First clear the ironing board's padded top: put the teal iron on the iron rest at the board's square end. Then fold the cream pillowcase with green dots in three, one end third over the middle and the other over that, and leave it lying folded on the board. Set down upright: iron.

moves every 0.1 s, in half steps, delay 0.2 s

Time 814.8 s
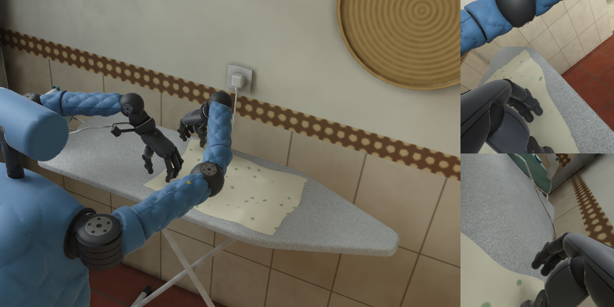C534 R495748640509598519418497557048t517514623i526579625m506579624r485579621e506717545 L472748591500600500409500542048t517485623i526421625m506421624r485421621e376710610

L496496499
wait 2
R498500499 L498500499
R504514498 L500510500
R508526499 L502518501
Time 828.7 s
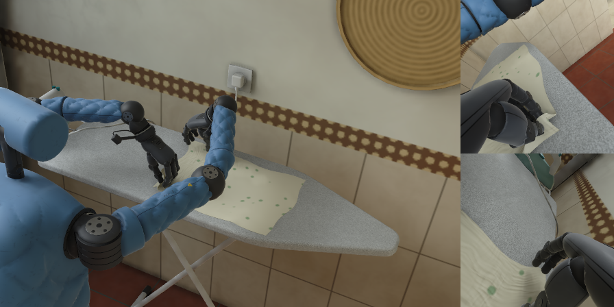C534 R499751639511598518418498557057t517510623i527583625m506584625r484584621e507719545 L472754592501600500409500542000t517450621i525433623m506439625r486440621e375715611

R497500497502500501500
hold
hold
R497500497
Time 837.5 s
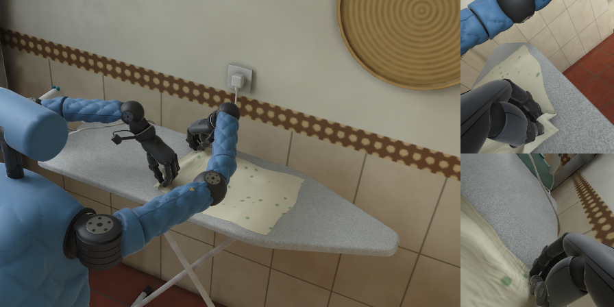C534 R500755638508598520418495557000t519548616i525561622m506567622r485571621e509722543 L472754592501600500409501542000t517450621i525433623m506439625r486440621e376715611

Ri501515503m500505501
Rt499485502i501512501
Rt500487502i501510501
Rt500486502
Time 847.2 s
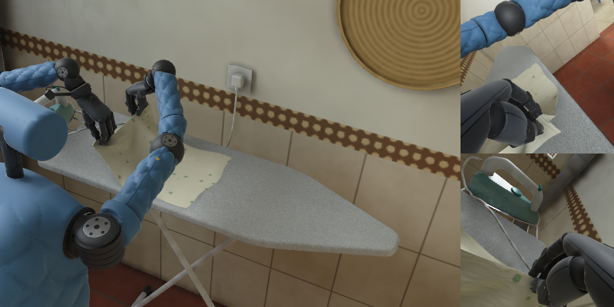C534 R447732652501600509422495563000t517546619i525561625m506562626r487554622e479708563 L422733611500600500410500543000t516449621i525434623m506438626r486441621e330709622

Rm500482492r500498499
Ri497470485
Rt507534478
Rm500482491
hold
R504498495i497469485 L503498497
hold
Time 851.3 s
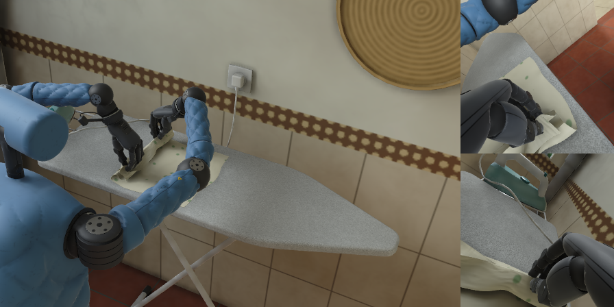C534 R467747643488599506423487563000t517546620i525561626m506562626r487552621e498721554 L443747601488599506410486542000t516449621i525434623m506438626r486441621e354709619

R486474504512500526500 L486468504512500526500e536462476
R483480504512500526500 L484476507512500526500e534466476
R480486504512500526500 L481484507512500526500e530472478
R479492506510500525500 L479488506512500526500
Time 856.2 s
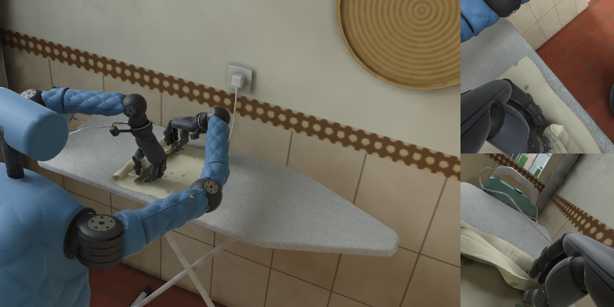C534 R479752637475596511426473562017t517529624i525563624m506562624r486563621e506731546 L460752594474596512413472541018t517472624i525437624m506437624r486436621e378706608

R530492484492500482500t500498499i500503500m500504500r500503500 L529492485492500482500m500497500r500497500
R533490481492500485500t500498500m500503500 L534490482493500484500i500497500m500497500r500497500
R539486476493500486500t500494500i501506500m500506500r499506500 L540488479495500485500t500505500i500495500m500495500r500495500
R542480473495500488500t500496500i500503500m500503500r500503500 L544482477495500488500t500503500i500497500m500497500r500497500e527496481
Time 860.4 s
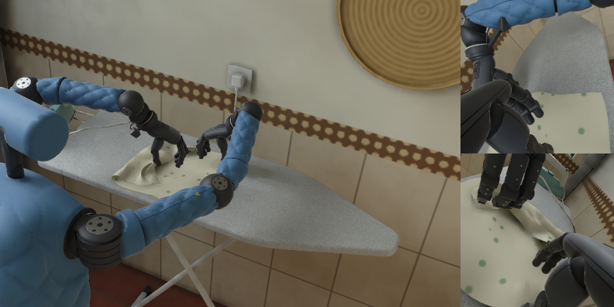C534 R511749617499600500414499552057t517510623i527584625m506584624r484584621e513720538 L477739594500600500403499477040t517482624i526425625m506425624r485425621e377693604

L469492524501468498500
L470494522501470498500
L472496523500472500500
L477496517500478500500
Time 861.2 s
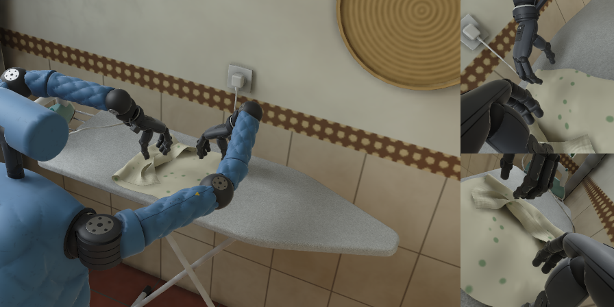C534 R511749617499600500414499552057t517510623i527584625m506584624r484584621e513721538 L467738604501600500420500440040t517482624i526425625m506425624r485425621e369688606

hold
L496498499500506500500t500499500r500502500
L493500502500512500500t500494499i500502500m500501500
L492502503500518500500t500498500r500501500
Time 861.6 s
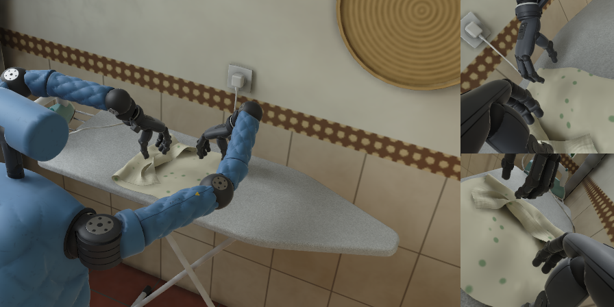C534 R511749617499600500414499552057t517510623i527584625m506584624r484584621e513721538 L467738604500600500420500440040t517482624i526425625m506425624r485425621e369688606

L492504503500522500500i500501500e490512512
L493504505500522500500t500502500e490514512
L492502503500522500500
L490504505500522500500
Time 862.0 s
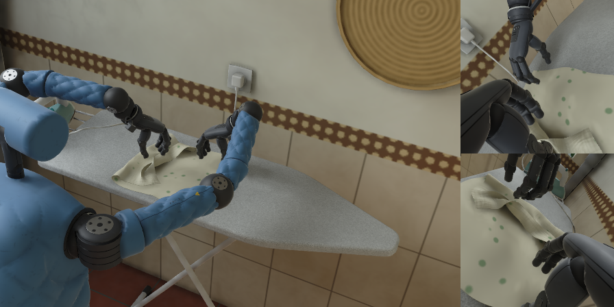C534 R511749617499600500414499552057t517510623i527584625m506584624r484584621e513720538 L466739605500600500413500450036t517479624i526427625m506426624r485426621e367690608

L492504506501522498500
L490504505500522500500
L490502505500522500500
L493502505500522500500
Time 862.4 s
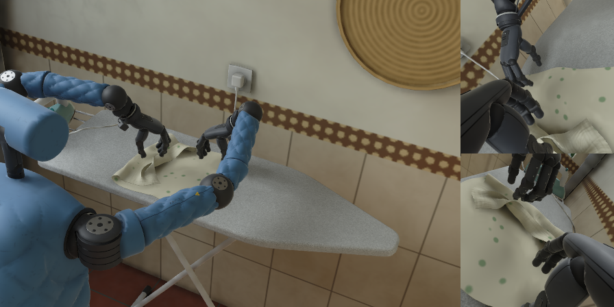C534 R511749617499600500414499552057t517510623i527584625m506584624r484584621e513721538 L465740607500600500406500465037t517480623i526427625m506426624r485426621e364693611

L493506505500520500500
L492510503500516500500
L493516502500512500500
L496522499
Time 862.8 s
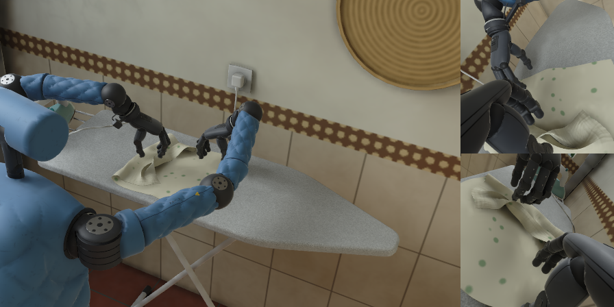C534 R511749617499600500414499552057t517510623i527584625m506584624r484584621e513721538 L464741608500600500402500481037t517480623i526427625m506426624r485426621e362698614

L497526497500502500500
L497526497
L496522499e500510503
hold
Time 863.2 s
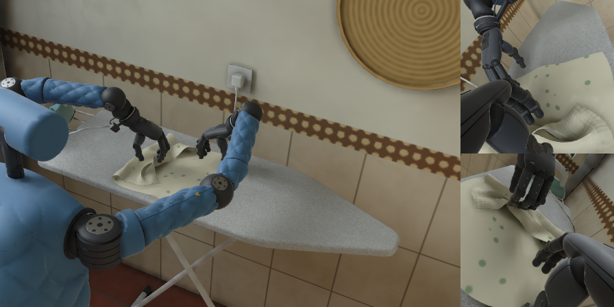C534 R511749617499600500414499552057t517510623i527584625m506584624r484584621e513721538 L463746608500600500401500487037t517480623i526427625m506426624r485426621e362701615

L498500499
hold
Lt500495500i500505500m500504500r500505500
hold
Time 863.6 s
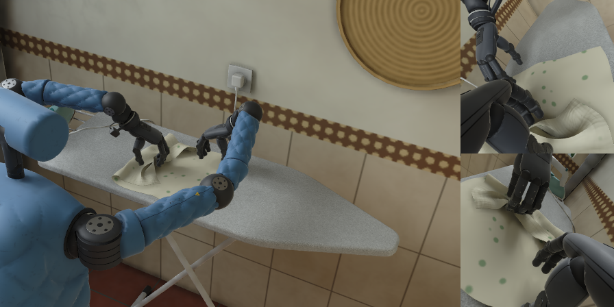C534 R511749617499600500414499552057t517510623i527584625m506584624r484584621e513721538 L463750608500600500401500487037t517480623i526427625m506426624r485426621e361702615

Li500505500m500504500r500505500
Lt500496500i500505500m500504500r500505500
Li500505500m500504500r500505500
Lt500497500i500505500m500504500r500505500
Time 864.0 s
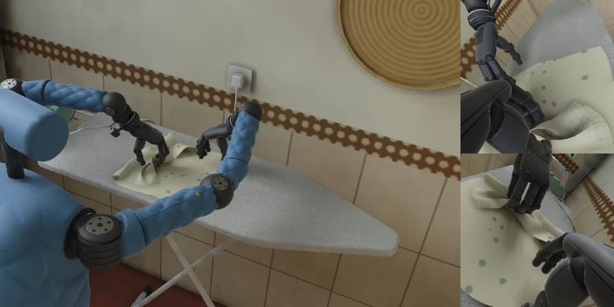C534 R511749617499600500414499552057t517510623i527584625m506584624r484584621e513721538 L463750608500600500401500487028t517476623i525431625m506430624r485431621e362702615

Lt500497500i500505500m500504500r500505500
Lt500496500i500505500m500504500r500505500
Lt500496500i499505500m500504500r500505500
Lt500496500i499505500m500504500r500505500
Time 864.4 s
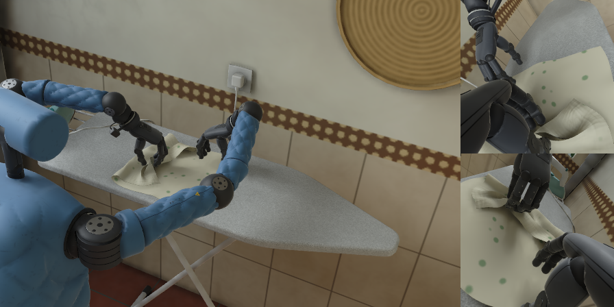C534 R511749617499600500414499552057t517510623i527584625m506584624r484584621e513721538 L463750608500600500401500487019t517472623i525438625m506435624r486437621e362702615

Lt500496500i499506500m500505500r500505500
Lt500496500i499506500m500505500r500505500
Lt500495500i499507499m500505500r500505500
Lt500495500i499507499m500505500r500505500
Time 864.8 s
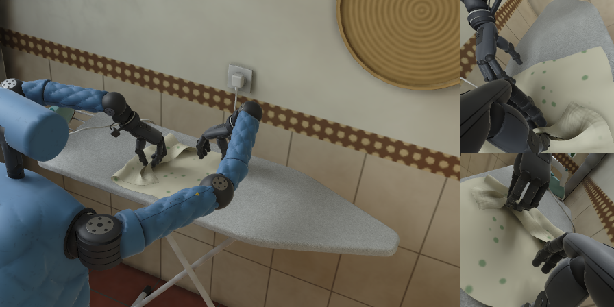C534 R511749617499600500414499552057t517510623i527584625m506584624r484584621e513721538 L463750608500600500401500487009t517468624i524444625m506440624r487444621e362702615

Lt500494500m500505500r500505500
Lt500493500m500506500r500504500
Lt500497499m500506499
Lt500494498i500504499m500502499
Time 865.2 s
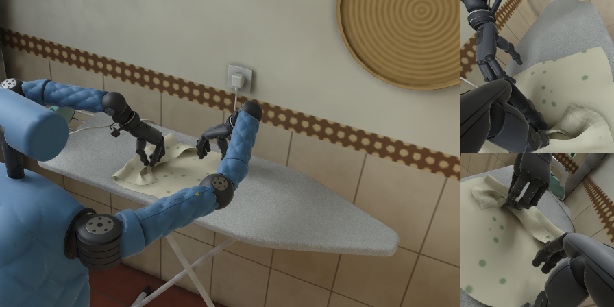C534 R511749617499600500414499552057t517510623i527584625m506584624r484584621e513721538 L463750608500600500401500487002t517465624i524449625m506446625r487450621e362702615

Lt501483494i499510496m500505497
Lt503472490i499516494m500507496
Lt504465485i498519491m500510495
Lt504466485
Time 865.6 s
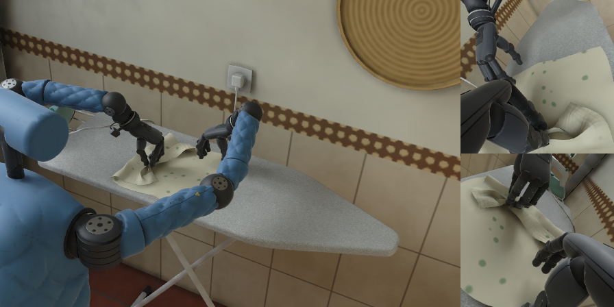C534 R511749617499600500414499552057t517510623i527584625m506584624r484584621e513721538 L463750608500600500401500487000t517465625i524449625m506448625r487452621e362702615

hold
hold
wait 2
R492488501t500501500i500499500m500499500r500499500 L496488499500506500500
R487478502 L494478498500512500500
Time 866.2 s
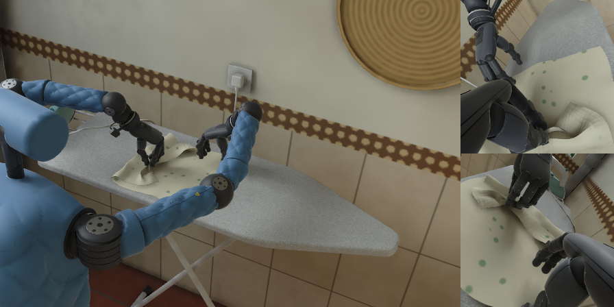C534 R511749617499600500414499552057t517510623i527584625m506584624r484584621e513721538 L463750608500600500401500487000t517463624i524448625m506448625r487452621e362702615

R484466507 L493470499501514498500
R479462509e479472521 L494468498500516497500
R475460510501498498500 L493470499500516500500
R475462513 L493470499500516500500
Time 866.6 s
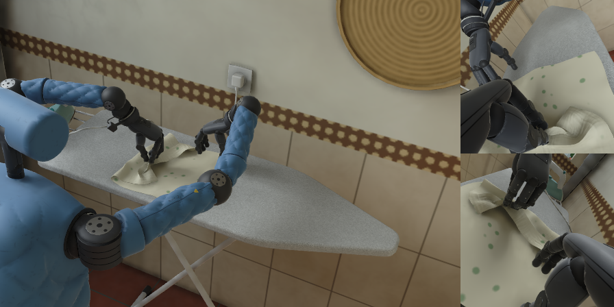C534 R509744619499600500414499552056t517511623i527583625m506583624r484583621e511719540 L463745608500600501400500496000t517463624i524448626m506448625r487452621e361702615

R470470516 L493474499500518500500
R466476518 L492476501500520500500
R463478518 L490476499500520500500
R463480518 L490476499500520500500
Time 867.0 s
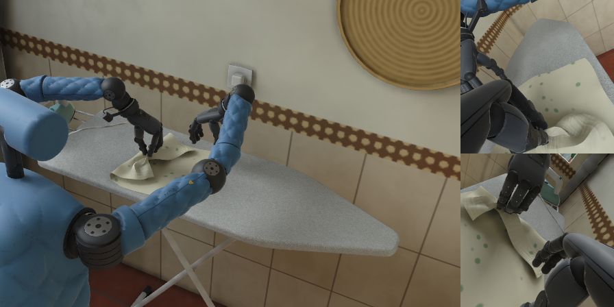C534 R504737623500600500414499551056t517511623i527583625m506583624r484583621e507713544 L461740609500600500400500509000t517463624i524448625m506448625r487452621e361702616

R463484518 L490478499500520500500
R462484520 L490478499500520500500
R462484520 L490478499498522499500
R464486517 L489478498498520499500
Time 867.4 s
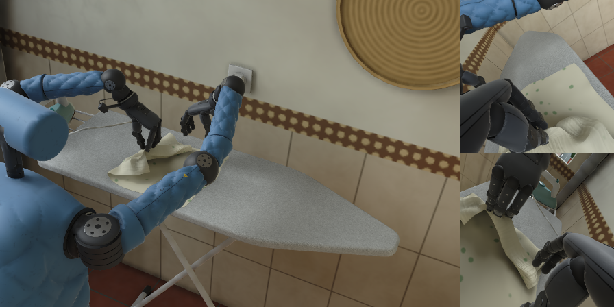C534 R497734628499600500414499551056t517511623i527583625m506583624r484583621e502710548 L460735609500600500403500524000t517463624i524448625m506448625r487452621e362704616

R472490511 L490482499500516500500
R482492506 L493486499500512500500
R489494501
hold
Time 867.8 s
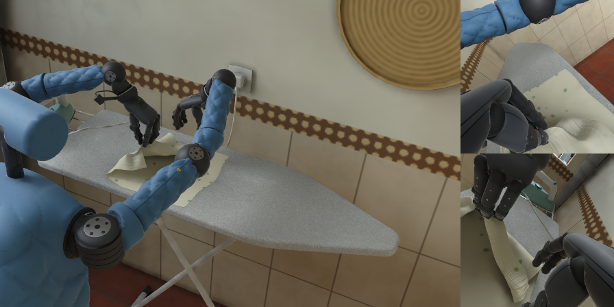C534 R491732632500600500414500551056t517511623i527583625m506583624r484583621e496708552 L458732609501600500407501537000t517463624i524448625m506448625r487452621e363704615

L497496497
hold
hold
hold
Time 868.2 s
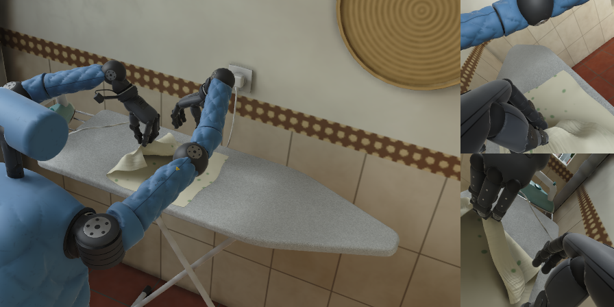C534 R490731632500600500414499551056t517511623i527583625m506583624r484583621e495708553 L458731609501600499408501539000t517463624i524448625m506448625r487452621e363704615

R498498493
hold
hold
R497500495
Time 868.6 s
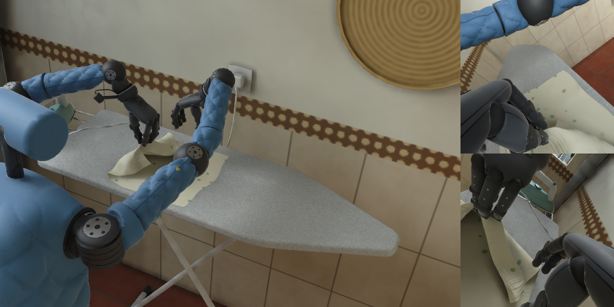C534 R490731632500600500414500551056t517511623i527583625m506583624r484583621e496708553 L458731609501600499408501539000t517463624i524448625m506448625r487452621e363704615

hold
R497498495 L498498499
hold
hold
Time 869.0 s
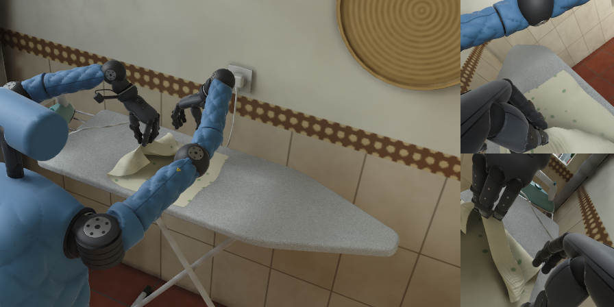C534 R490732632500600500414499551056t517511623i527583625m506583624r484583621e496708553 L458731609501600499408501539000t517463624i524448625m506448625r487452621e363704615

hold
hold
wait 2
R494500495t500499500
R486512498t500494500i501506500m500506500r499506500
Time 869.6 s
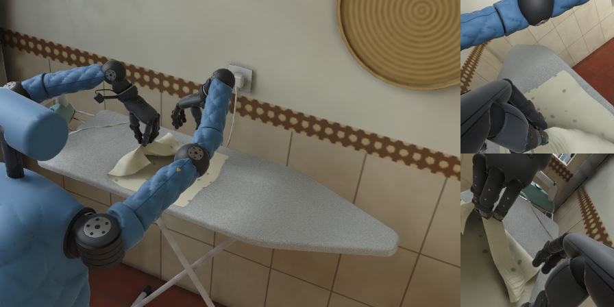C534 R490732632500600500414499551056t517511623i527583625m506583624r484583621e496708553 L458731609501600499408501539000t517463624i524448625m506448625r487452621e363704615

R476526500500500497500t500492500i501508500m500508500r499508500
R470538504
R472544502e508526499
R479542500 Le504496498
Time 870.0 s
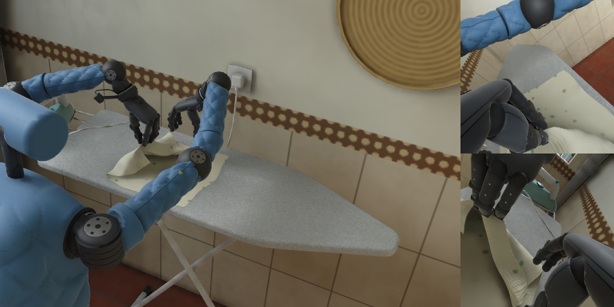C534 R487736632501600500414501551068t517505623i527589625m506589624r484590621e498711552 L458731609501600499408501539000t517463624i524448625m506448625r487452621e363704615

R487534497
R493532496
R497534497
R497530497
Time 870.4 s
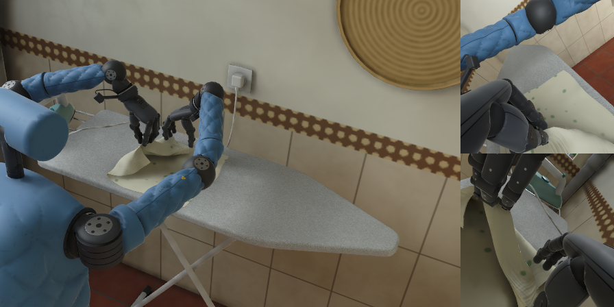C534 R483745633501600500414501551071t517503623i528591625m506591624r483591621e501716551 L458731609501600500408501539000t517463624i524448625m506448625r487452621e363703615

R495524496
R495512496
hold
hold
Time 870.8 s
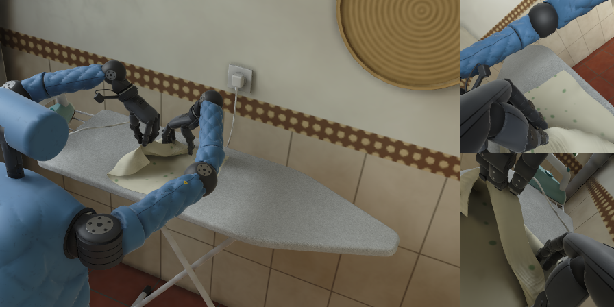C534 R483752633501600500414501551071t517503623i528591625m506591624r483591621e502720550 L458731609501600499408501539000t517463624i524448625m506448625r487452621e363704615

hold
hold
R498496499
R500496500
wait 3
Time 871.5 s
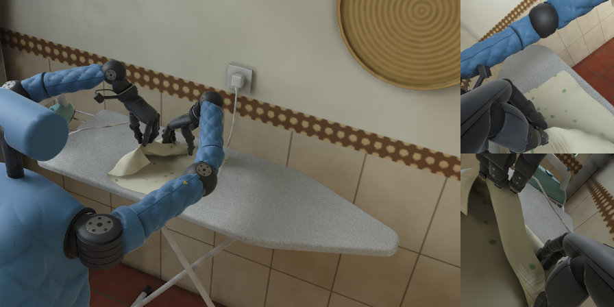C534 R483751633501600500414501551071t517503623i528591625m506591624r483591621e502721550 L458731609501600499408501539000t517463624i524448625m506448625r487452621e363704615

R500496494t500506500i499495500m500495500r500495500
R501494493
R501494493t500506500i499495500m500495500r500495500
R501494493499500502500t500505500i500495500m500495500r500495500
R501494493t500503500i500498500m500499500r501494500
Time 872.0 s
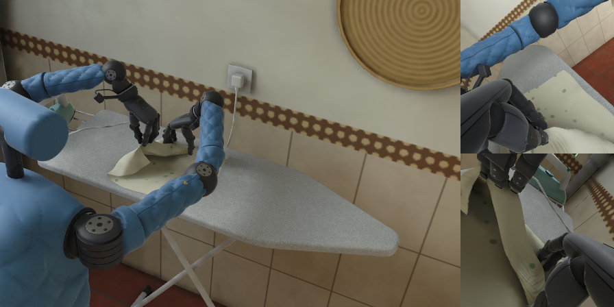C534 R484751633501600500414501551063t517507623i527587625m506587624r484587621e502720550 L458731609501600499408501539000t517463624i524448625m506448625r487452621e363704615

R500494494t501510500i500494500m500497500r501494500
R500492494t500502500i500497500m500496500r500498500
R498492496t500507500i500495500m500497500r500496500
R498492496t499500500i500498500r500498500
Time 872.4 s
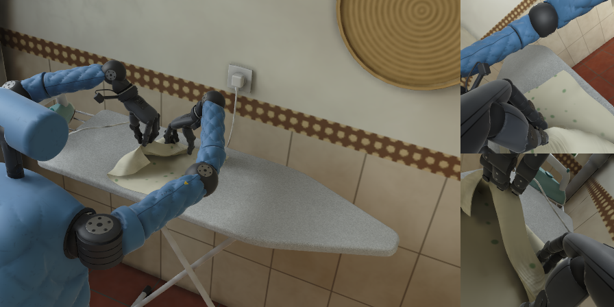C534 R484751632500600500414500551053t517513623i527582625m506584624r484581621e503720549 L458731609501600499408501539000t517463624i524448625m506448625r487452621e363704615

R498492496t500503500i500495500m500495500r500495500
R498492496t500503500i500495500r500495500
R498492496i500495500m500495500r500495500
R498492496t500504500i500495500m500495500r500495500
